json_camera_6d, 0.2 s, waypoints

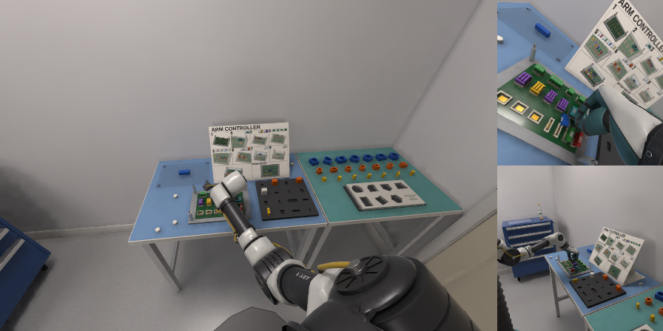R -75 146 877, -1 77 64, -11 -64 76, 0, tips 12 42 123, 17 51 125, 7 44 65, -10 41 58, -22 41 52. Base. Head -36 40. Camera 761, 1 -76 -65
{"arm": {"position": [-0.075, 0.146, 0.877], "rotation": [-0.994, 0.065, -0.093, -0.113, -0.636, 0.764], "gripper": 0.000, "thumb": [0.012, 0.042, 0.123], "index": [0.017, 0.051, 0.125], "middle": [0.007, 0.044, 0.065], "ring": [-0.010, 0.041, 0.058], "little": [-0.022, 0.041, 0.052]}, "base": [0.000, 0.000, 0.000], "head": [-0.627, 0.697]}

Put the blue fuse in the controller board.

{"arm": {"position": [-0.077, 0.150, 0.881], "rotation": [-0.990, 0.081, -0.120, -0.144, -0.591, 0.794], "gripper": 0.014, "thumb": [0.015, 0.025, 0.124], "index": [0.015, 0.068, 0.126], "middle": [0.006, 0.044, 0.072], "ring": [-0.010, 0.041, 0.063], "little": [-0.021, 0.039, 0.058]}, "base": [0.000, 0.000, 0.000], "head": [-0.626, 0.697]}
